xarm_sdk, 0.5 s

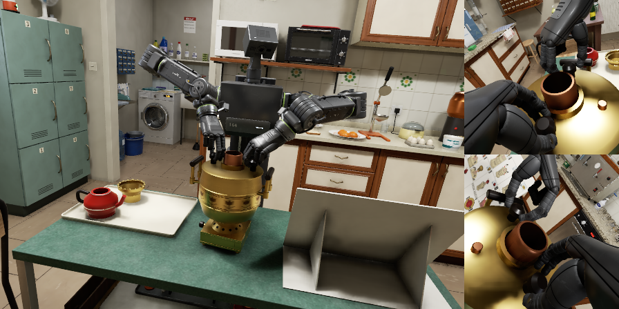R 551 -57 279, -1 -1 -100, 83 56 -1, 33, tips 13 16 105, 20 62 105, 5 62 106, -8 34 53, -18 33 47. L 569 63 278, -30 -22 -93, -59 80 0, 20, tips 12 -23 104, 20 -55 105, 5 -57 105, -9 -36 47, -18 -36 43. Base. Camera 1371 96 532, -95 -12 -29, -15 99 8
right.set_servo_cartesian([551.0, -56.7, 278.9, -179.2, 0.4, 123.9])
right.set_gripper_position(351)
right.move_thumb(12.8, 16.2, 104.8)
right.move_index(20.1, 62.0, 105.5)
right.move_middle(5.2, 62.4, 105.7)
right.move_ring(-8.1, 33.7, 52.7)
right.move_little(-17.7, 33.2, 47.4)
left.set_servo_cartesian([569.4, 63.1, 277.8, 179.8, -21.7, -143.5])
left.set_gripper_position(213)
left.move_thumb(12.3, -22.8, 103.9)
left.move_index(20.3, -54.7, 104.5)
left.move_middle(4.7, -56.6, 105.2)
left.move_ring(-8.5, -35.7, 47.2)
left.move_little(-18.3, -35.5, 43.0)
base.move(0.0, 0.0, 0.0)

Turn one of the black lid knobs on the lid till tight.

right.set_servo_cartesian([552.6, -57.1, 278.8, -179.9, 0.2, 116.3])
right.set_gripper_position(192)
right.move_thumb(12.4, 25.1, 104.0)
right.move_index(19.8, 54.0, 104.5)
right.move_middle(5.2, 55.8, 104.6)
right.move_ring(-8.1, 33.3, 55.2)
right.move_little(-17.7, 33.2, 50.1)
left.set_servo_cartesian([569.4, 63.2, 278.0, 179.8, -21.7, -143.5])
left.set_gripper_position(55)
left.move_thumb(14.2, -33.5, 101.0)
left.move_index(19.2, -48.7, 102.7)
left.move_middle(4.7, -49.7, 103.0)
left.move_ring(-8.7, -35.9, 47.1)
left.move_little(-18.1, -35.6, 43.0)
